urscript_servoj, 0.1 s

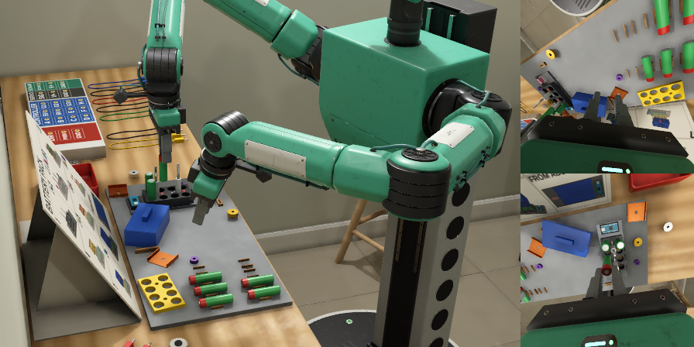R joints -48 140 46 113 115 -67 73, 527 -225 993, 0 0 -100, -31 -95 0, 17. L joints 98 27 -95 101 -81 68 22, 574 -1 971, 6 -33 -94, 78 60 -16, 27. Torso joints 579. Camera 1294 1138 1767, -53 -71 -46, -81 59 3
servoj([-0.8321, 2.4393, 0.7998, 1.9763, 2.0103, -1.1707, 1.2814]) # right
rq_move(216) # right
servoj([1.7059, 0.4749, -1.6611, 1.7613, -1.4177, 1.1838, 0.3787]) # left
rq_move(193) # left
set_torso([0.579])

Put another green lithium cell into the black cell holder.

servoj([-0.8759, 2.4393, 0.7936, 1.9840, 1.9628, -1.1364, 1.3050]) # right
rq_move(255) # right
servoj([1.7356, 0.4696, -1.6982, 1.7557, -1.4263, 1.2356, 0.5122]) # left
